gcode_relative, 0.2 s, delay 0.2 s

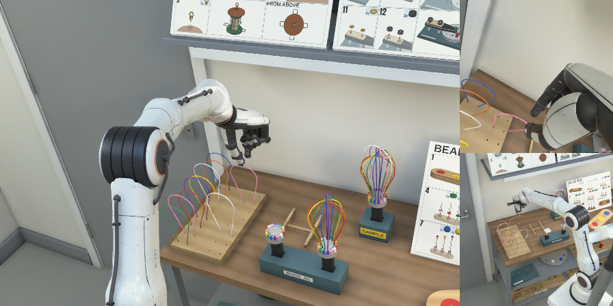R 754 -81 195, -1 0 -100, 91 -42 0, 2, tips 21 49 176, 22 84 178, 9 62 106, -14 57 94, -30 55 84. Base. Camera -477 -362 1098, 79 21 -57, 15 -98 -14

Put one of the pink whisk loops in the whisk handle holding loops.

G91 G1 X1.5 Y1.1 Z-1.3 A0.0 B0.0 C0.0 S2.1
